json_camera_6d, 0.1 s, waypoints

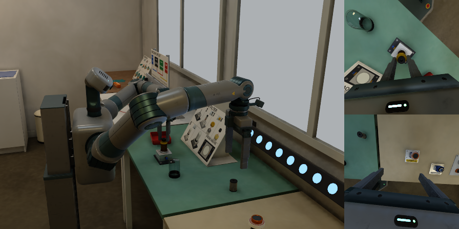R 232 155 1295, 0 95 31, 23 31 -92, 128. L -47 137 2014, 0 95 31, -90 -14 42, 37. Base. Camera 890, 0 -95 -31
{"right": {"position": [0.232, 0.155, 1.295], "rotation": [0.972, -0.071, 0.223, 0.234, 0.306, -0.923], "gripper": 0.128}, "left": {"position": [-0.047, 0.137, 2.014], "rotation": [-0.438, 0.279, -0.855, -0.899, -0.138, 0.415], "gripper": 0.037}, "base": [0.000, 0.000, 0.000]}

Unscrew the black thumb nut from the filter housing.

{"right": {"position": [0.232, 0.155, 1.295], "rotation": [0.972, -0.072, 0.222, 0.234, 0.305, -0.923], "gripper": 0.128}, "left": {"position": [-0.047, 0.138, 2.014], "rotation": [-0.999, 0.010, -0.049, -0.050, -0.313, 0.949], "gripper": 0.037}, "base": [0.000, 0.000, 0.000]}
